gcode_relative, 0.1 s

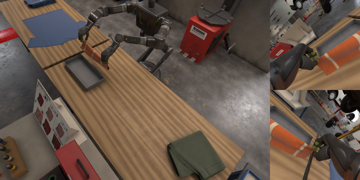R 691 -157 191, 17 -5 -98, 98 6 17, 5, tips 16 39 123, 21 59 125, 4 58 125, -12 54 122, -28 56 109. L 683 173 191, 17 -1 -98, -98 1 -17, 1, tips 16 -43 122, 21 -59 125, 4 -58 124, -12 -53 122, -28 -56 109. Base. Camera 1146 1012 1095, -42 -42 -81, -76 65 6

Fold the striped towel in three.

T1 G91 G1 X0.0 Y0.0 Z0.0 A0.0 B0.0 C0.0 S0.2
T2 G91 G1 X0.0 Y0.0 Z0.0 A0.0 B0.0 C0.0 S0.0
